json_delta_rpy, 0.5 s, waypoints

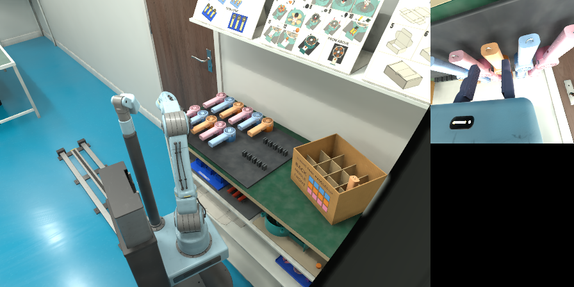R 265 474 97, 45 10 -89, -21 98 0, 41. Base. Camera -178 -881 1085, 32 71 -63, 89 -46 -7

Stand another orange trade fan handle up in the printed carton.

{"arm": {"position": {"x": 13.9, "y": -0.9, "z": -42.8}, "rotation": {"roll": 4.6, "pitch": -22.9, "yaw": -1.0}, "grip": 0.72}}
